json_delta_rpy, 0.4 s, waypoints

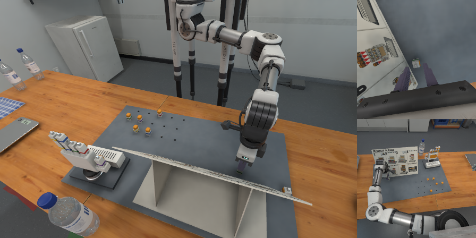R 709 362 74, 0 0 -100, -100 9 -1, 34. Base. Camera 1057 318 591, -63 -34 -70, -41 91 -8

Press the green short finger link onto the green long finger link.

{"arm": {"position": {"x": 0.0, "y": 0.1, "z": -38.6}, "rotation": {"roll": 0.0, "pitch": -0.1, "yaw": 0.4}}, "base": {"forward": 0.0, "left": -0.5, "turn_left": 0.0}}
